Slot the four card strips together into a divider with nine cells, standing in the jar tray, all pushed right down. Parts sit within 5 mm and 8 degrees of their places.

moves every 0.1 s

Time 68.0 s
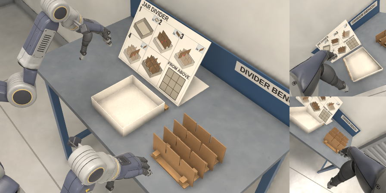C545 R485714379500600500574500568096t515488623i521606624m504606625r487607622l472604602e443731335 L457685490500600500427500432096t515512623i521394624m504394625r487393622l472396602e398696451

R498499500 L498499500
B504500500
R499499500 B513500500
B525500500
B536500500
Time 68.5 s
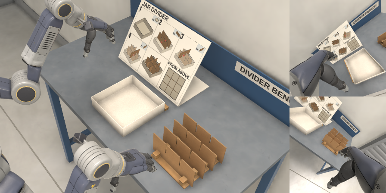C545 R490714384500600500574500568096t515488623i521606624m504606625r487607622l472604602e447730339 L461685494500600500426500432096t515512623i521394624m504394625r487393622l472396602e402696455

B544500499
B548500499
B548500500
B544500500
B536500499
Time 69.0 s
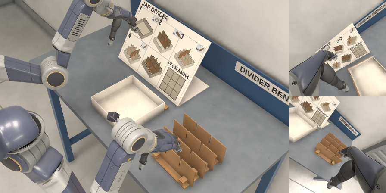C545 R510715402499600500574501568096t515488623i521606624m504606625r487607622l472604602e466730356 L481686513500600500426500432096t515512623i521394624m504394625r487393622l472396602e421696472

B526500499
B514500500
hold
hold
hold
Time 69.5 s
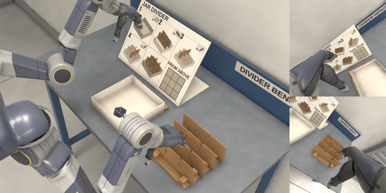C545 R512714404500600500574500568096t515488623i521606624m504606625r487607622l472604602e471731360 L484685515500600500426500432096t515512623i521394624m504394625r487393622l472396602e426696476

hold
hold
hold
hold
hold
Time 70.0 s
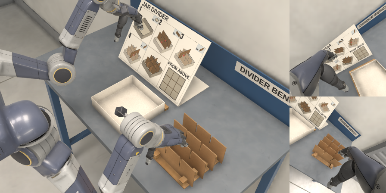C545 R513714405500600500574501568096t515488623i521606624m504606625r487607622l472604602e471730361 L485685516500600500426500432096t515512623i521394624m504394625r487393622l472396602e426696476

R498500501t500504501i500496501m500496500r500496500l500497502 L495500501500502500500t500496501i500504501m500504500r500504500l500503502
R500501503t500511501i500488501m500488500r500488500l500491505e500499496 L493502505500505500500t500489501i500512501m500512500r500512500l500509505
R501502505i500488501m500488500r500488500 L490504509500509500500i500512501m500512500r500512500
R502502506500501500500t500513500i500488500m500488500r500488500l501491504e500498495 L487505511500512500500t500487500i500512500m500512500r500512500l501509504
R502503508t500512500i500489500m500488500r500488500l501491503 L485505512500514500500t500488500i500511500m500512500r500512500l501510503
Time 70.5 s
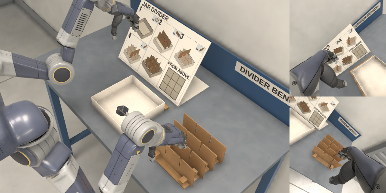C545 R514716407499600500574501567074t515502624i521591626m504592625r488592622l472594607e471730359 L481687519499600500417500444074t515498624i521409626m504408625r488408622l472406607e424698479

R502503508t500513500i500489500m500488500r500488500l501491502e501497495 L483505513500515499500t500487500i500511500m500512500r500512500l501509502
R502503508t500514500i500489500m500488500r500488500l500488501 L482506514500515499500t500486500i500511500m500512500r500512500l500513501
R503503507500501499500t500512500i500489500m500488500r500488500l500487500e501498496 L482507514500516500500t500498500i500499500m500501500r500506500l500506500
R503504508t500510500i500488500m500488500r500488500l500488500 L483506514500516500500t500491500i500504500m500502500r500505500l500505500
R503504508500501500500t500509500i500487500m500488500r500488500l500488500 L483506513500515500500t500499500i500504500m500504500r500503500l500502500
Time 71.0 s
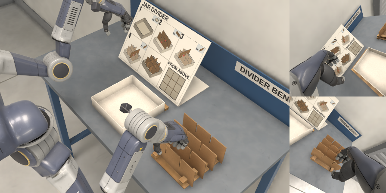C545 R517718411500600500575500566037t515520624i521572626m504573625r488573622l473575609e471729357 L472691527500600500404500471051t515484624i521419626m504418625r488421622l473419609e421701486

R502504509t500509500i500494500m500495500r500495500l500495500 L483506513500515500500t500497500i500504500m500505500r500504500l500503500
R502504508t500503500i500495500m500495500r500495500l500495500 L483506513500516500500t500498500i500504500m500505500
R502504508500501500500t500503500 L483505513499516500500t501488498i500506499m500502499
R503504507t500502499i500496499 L483506513499515500500t500498500i500502500m500502500
R503504507t501510497i500494498m500497499 L484508513500515500500t500492499i500505500m500503500
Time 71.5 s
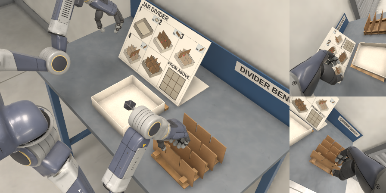C545 R519720415499600500576501565024t515526624i521565626m504566625r488566622l473569609e472729359 L465694533500600500400500497036t516476624i521426625m504424625r488424622l473422609e417701494

R502505507500500499500t500502500i500501500m500499500 L485512512500516500500t499505500i500498500m500501500e481506523
R502505506500501499500t500499501i500502501 L485515511500516500500t500504500i500499500e475509526
R502505506m500501500 L485518511500515500500m500499500e476509522
R502505506i500501500 L486519510500515500500e478508519
R502506505 L486520510499515500500e479507518
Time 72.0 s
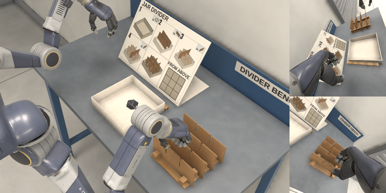C545 R521724419500600499576500565022t515528624i521565625m504566625r488566622l473568609e471730361 L457704540500600500404500529041t515481624i521425625m504425625r488424622l473422609e405706505

R502506505 L487519510499515499500e481503516
R502506505501501500500 L487519510500516499500
R501507505 L487519510500516500500e483499513
R501508504 L486519510500515500500e481498515
R502508504 L485518511500515500500e482497514
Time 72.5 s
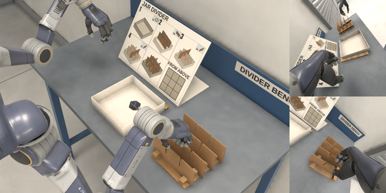C545 R522728422500600500577500564023t515528624i521566625m504566625r488566622l473568609e469732362 L450714546500600500417500556041t515481624i521425625m504425625r488424622l473422609e395707513

R501508504 L486518510500515500500e485496513
R501507503 L488516509500514500500
R501506502 L490513507500512500500e491494509
R501504500500501500500 L493508505500508500500
R500502500 L495505503500505500500
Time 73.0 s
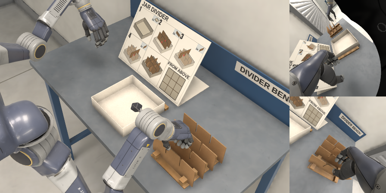C545 R523732423500600500577500563023t515528624i521566625m504566625r488566622l473568609e468734363 L445722550500600500431500572041t515481624i521425625m504425625r488424622l473422609e390704518

L497502500
hold
R499500499 L499500499
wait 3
R499499499
R498498499 L498499499
hold
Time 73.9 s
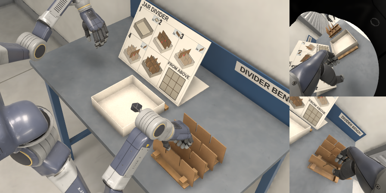C545 R523732423500600500577500563023t515528624i521566625m504566625r488566622l473568609e467734363 L445722550500600500432500573041t515481624i521425625m504425625r488424622l473422609e389704518

hold
L499499499
hold
R499501499t500504499i500499500r500498500l500497500
R499503500t501512497i500495499m500498499
R500505500t500504499i500498500m500499500r500498500
R500505500t501511497i500494498m500497499
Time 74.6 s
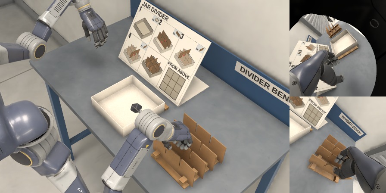C545 R523733423500600500577500563013t516535623i521562625m504565624r488564622l473566609e466735363 L445722550500600500432500573041t515481624i521425625m504425625r488424622l473422609e389704518

R499505499t499495502i500501501m500499501
R499505499t500501500i500498500m500499500
R499505500t499493502i500502501m500500501
R499506500i500501500
R499506500
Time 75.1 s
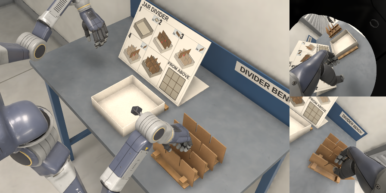C545 R523736423500600500578500563015t515532624i521562625m504564625r488564622l473566609e464736364 L445722550500600500432500573041t515481624i521425625m504425625r488424622l473422609e389704518

R499505499
R499505499
R499505500
R500505500
R500505499
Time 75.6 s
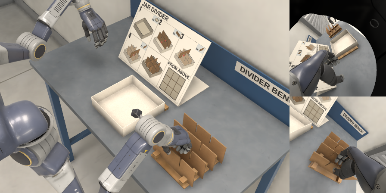C545 R523739423500600500577500563017t515531624i521563625m504564625r488564622l473566609e462737364 L445722550500600500432500573041t515481624i521425625m504425625r488424622l473422609e389704518

R499505499
R499505499
R499505500
R499504500
R499504500
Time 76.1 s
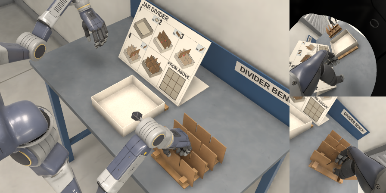C545 R523742423500600500577500563017t515531624i521563625m504564625r488564622l473566609e459739364 L445722550500600500432500573041t515481624i521425625m504425625r488424622l473422609e389704518

R499503499
hold
hold
Rt500501500i500499500m500498500r500498500l500498500
R498499499t500504500i500496500m500495500r500495500l500495500
Rm500495500r500495500l500495500e501498497
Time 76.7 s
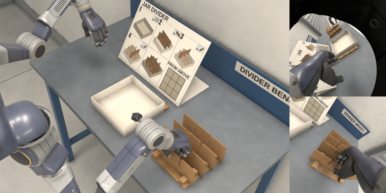C545 R523743423500600500578500563016t515531624i521563625m504563625r488563622l472565609e458739365 L445722550500600500432500573041t515481624i521425625m504425625r488424622l473422609e389704518

Rt500504500i500496500m500495500r500495500l500495500
Rt500504500i500495500m500495500r500495500l500495500
Rt500504500m500495500r500495500l500495500
Rt500504500i500495500m500494500r500494500l500495500
Rt500504500i500495500m500495500l500496500
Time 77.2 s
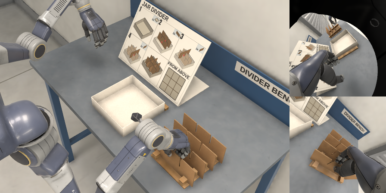C545 R523743423500600500577500563002t515537624i521556625m504555626r488555622l472556609e459739364 L445722550500600500432500573041t515481624i521425625m504425625r488424622l473422609e389704518

Rt500499500i500495500m500499500
Rt501508497i500497498m500498498r500498499l500496500
Rt502517494i499495497m500497498r500497499
Rt503523491i499493496m500495497
R499499499i499492496r501497499l501498499
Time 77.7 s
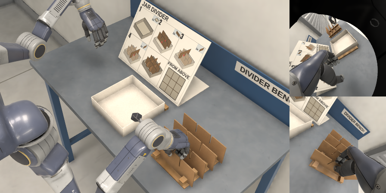C545 R523743423500600500577500563000t515539624i521552625m504553625r487552622l471551610e459739364 L445722550500600500432500573041t515481624i521425625m504425625r488424622l473422609e389704518

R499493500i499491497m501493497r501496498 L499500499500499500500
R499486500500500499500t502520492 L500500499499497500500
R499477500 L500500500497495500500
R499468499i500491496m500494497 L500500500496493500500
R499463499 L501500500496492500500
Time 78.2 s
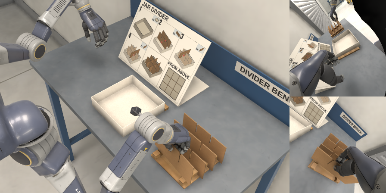C545 R523734423501600500577500564000t515540624i520553626m504552625r488550621l472550609e465735363 L445722550500600496427502568041t515481624i521425625m504425625r488424622l473422609e389705518

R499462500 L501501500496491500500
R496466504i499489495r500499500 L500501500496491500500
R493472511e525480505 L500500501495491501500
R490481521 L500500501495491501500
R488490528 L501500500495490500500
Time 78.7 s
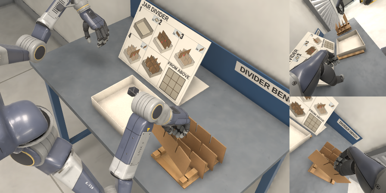C545 R521718428501600500577500563000t515545622i520553625m504549624r488549621l473550609e479725365 L446723551500599487416507554041t515481624i521425625m504425625r488424622l473422609e389706517

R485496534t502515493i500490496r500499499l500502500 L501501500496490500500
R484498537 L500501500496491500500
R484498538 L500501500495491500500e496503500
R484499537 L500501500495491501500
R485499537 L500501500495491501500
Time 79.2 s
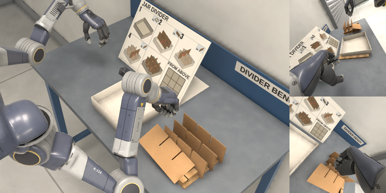C545 R513717448500600500577500563000t515546622i520553625m504549624r488548620l473551609e485721378 L447724551502598478408510538041t515481624i521425625m504425625r488424622l473422609e387709516

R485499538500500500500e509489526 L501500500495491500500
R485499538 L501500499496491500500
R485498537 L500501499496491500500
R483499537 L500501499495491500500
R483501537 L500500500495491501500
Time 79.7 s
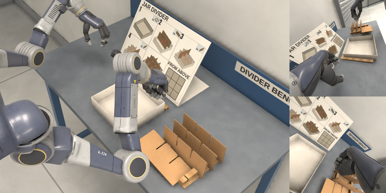C545 R506716467500600499577500563000t515546622i520553625m504549624r488548620l473552609e488716393 L448724551505596471403512522041t515481624i521425625m504425625r488424622l473422609e387712515

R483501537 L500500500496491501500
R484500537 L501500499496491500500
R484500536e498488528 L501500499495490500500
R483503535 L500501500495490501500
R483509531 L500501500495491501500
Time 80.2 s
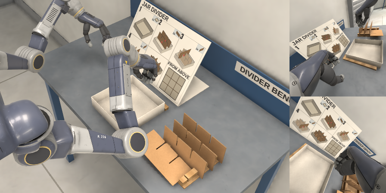C545 R497718490500600499577500563000t515546622i520553625m504549624r488548620l473552609e487710409 L449725551510592463401512501041t515481624i521425625m504425625r488424622l473422609e386716512

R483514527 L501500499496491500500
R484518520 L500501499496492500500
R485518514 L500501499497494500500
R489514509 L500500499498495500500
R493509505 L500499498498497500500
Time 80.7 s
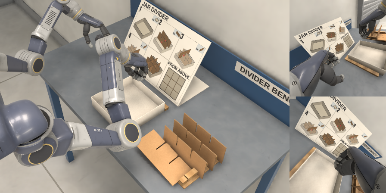C545 R489726501500600499577500563000t515546622i520553625m504549624r488548620l473552609e482712416 L449725551515590459401511487041t515481624i521425625m504425625r488424622l473422609e386718510

R497504501
hold
hold
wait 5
Rt502512495i500492497
Rt500498501i501507502m500506502r501497497l501500500
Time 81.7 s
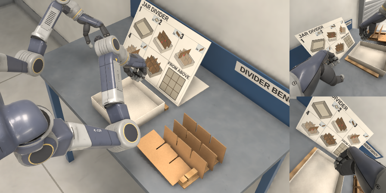C545 R488727502500600499577500563000t516546622i521554625m504549624r488548620l473552609e481712416 L449725551516589458402511486041t515481624i521425625m504425625r488424622l473422609e386718510

Rt500477505i502525504m500522505r503488483l505492493
Rt497455504i502541502m501544504r503486462l509483476
Rt500452501i502537499m502548500r502495454l507486459
Ri501524497m503532498r500505466l501496460
Rt501480495i501514496m502515497r499506484l499503478
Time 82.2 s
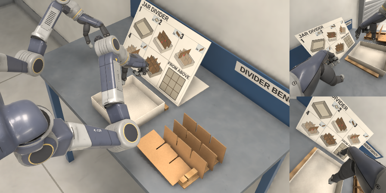C545 R488727502500600499577500563087t515496625i523596627m506601627r491539569l480537565e481712416 L449725551516589458402511486041t515481624i521425625m504425625r488424622l473422609e386718510

Rt500490497i501511497m501507498l499503493
Rr499500498l500500499
Rm500503499l500500498
Ri500502499
hold
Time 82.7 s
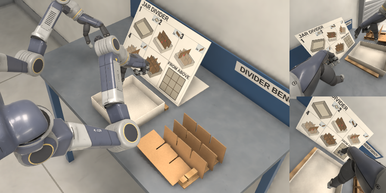C545 R488727502500600499577500563096t515488623i524604625m506606625r490540566l479538561e481712416 L449725551516589458402511486041t515481624i521425625m504425625r488424622l473422609e386718510

Rl500501499
hold
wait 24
R504499492t500506501i500500499m500497500
R509499484t500516502i500491500m500489500e506502487
R515500475t500517501m500488500
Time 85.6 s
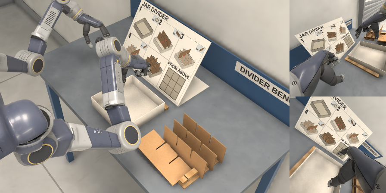C545 R490727499500600499577500563091t515494624i524599626m506602625r490540566l479539560e482713413 L449725551516589458402511486041t515481624i521425625m504425625r488424622l473422609e386718510

R521500467t500514500i500493499m500488500
R525500461t500511500i500493499m500488500
R527500459t500515500i500490500m500488500
R528500457t500516500i500489500m500488500e505509464
R528499457i500489500m500488500
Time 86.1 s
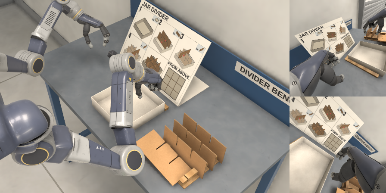C545 R504727478500600500577500563050t515518624i523583626m506583625r490540566l479539560e485719396 L449725551516589458402511486041t515481624i521425625m504425625r488424622l473422609e386718510

R527500457500500501500t500509500i500489500m500488500
R527500458t500508500i500488500m500488500
R527499457t500507500i500487500m500488500
R527498456t500503500i500494500m500495500e497504470
R527499456t500502500i500494500m500495500
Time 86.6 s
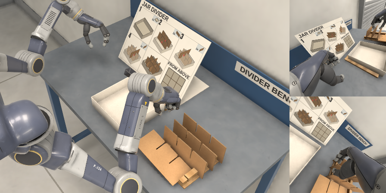C545 R518727455500600500577500564021t515529624i524566626m506565625r490540566l479539560e483724378 L449725551516589458402511486041t515481624i521425625m504425625r488424622l473422609e386718510

R527500456t500504499i500497499m500498499r500500499l500500499
R526502458t500501500i500497500m500498500r500501500
R524504461t501506498i500496499m500497499r500500499e493502478
R520509469t500499500i500501500m500501500r500500501
R516514477i500501500m500500501
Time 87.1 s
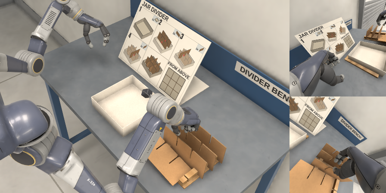C545 R532730434499600500577500564013t515534623i524562625m506562625r490540566l478539559e478726366 L449725551516589458402511486041t515481624i521425625m504425625r488424622l473422609e386718510

R509515486l501500500
R504512492
R501506497
Rm500500499
hold
hold
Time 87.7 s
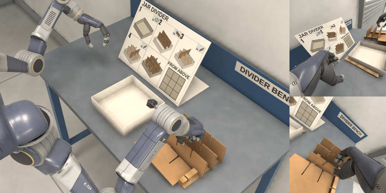C545 R535735430500600500577501564017t515531624i524564625m506563625r490540566l479539559e475728364 L449725551516589458402511486041t515481624i521425625m504425625r488424622l473422609e386718510

hold
hold
R498499500
hold
hold
R499500500
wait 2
R499502500
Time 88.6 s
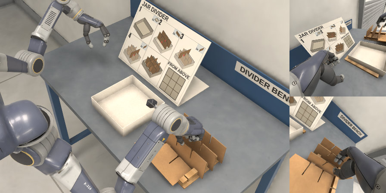C545 R535735430500600500577500563017t515531624i524564625m506563625r490540566l479539559e475728364 L449725551516589458402511486041t515481624i521425625m504425625r488424622l473422609e386718510

R498505500
R498509499
R498512499
R499513499
R499513499
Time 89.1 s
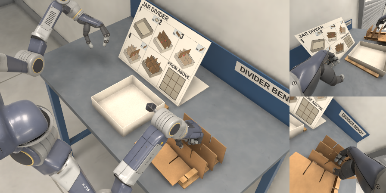C545 R534740430499600500577501564017t515531624i524564625m506563625r490540566l479539559e471731364 L449725551516589458402511486041t515481624i521425625m504425625r488424622l473422609e386718510

R499511500
R499507500
R499503499
hold
hold
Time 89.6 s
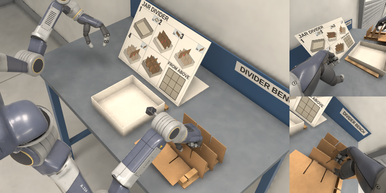C545 R534744430499600500577501563017t515531624i524564625m506563625r490540566l479539559e469733365 L449725551516589458402511486041t515481624i521425625m504425625r488424622l473422609e386718510

R499499500
Rt500503500i500496500m500496500
Rt500504500i500495500
Ri500495500m500496500
Rt500503500i500495500m500495500
Rt500503500i500495500
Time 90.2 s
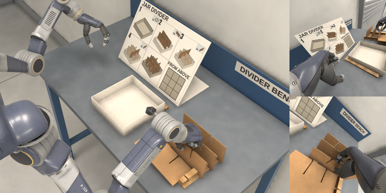C545 R534744430500600500577501563009t515534624i524559625m506559625r490540566l479539559e469733365 L449725551516589458402511486041t515481624i521425625m504425625r488424622l473422609e386718510

Rt500503500i500495500m500495500
Rt500503500i500494500m500495500
Rt500503500m500495500
Rt500500501m500499500
Rt500504499i499498499m500499499r500500499
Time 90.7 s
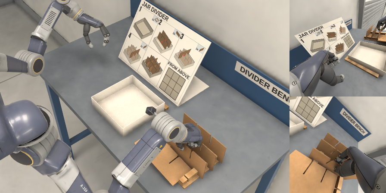C545 R534744430500600500577500563001t515537625i524552626m506552626r490540566l479539559e469733365 L449725551516589458402511486041t515481624i521425625m504425625r488424622l473422609e386718510

Rt501508497i499497498m500499498r500500497l500500498
Rm500498498
Rt501508498i499495499m499496499r500500497l501500497
Rr500500497
Rr500500497l501501498
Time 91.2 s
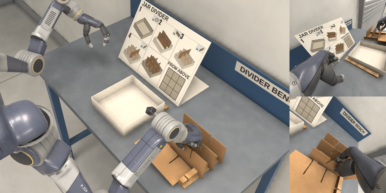C545 R534744430500600500577500563000t515538624i524552626m506552625r490540563l479539556e469733365 L449725551516589458402511486041t515481624i521425625m504425625r488424622l473422609e386718510

Ri499495498r500500497l500500498
hold
Ri499496498r500501497l500501498
hold
R499499499
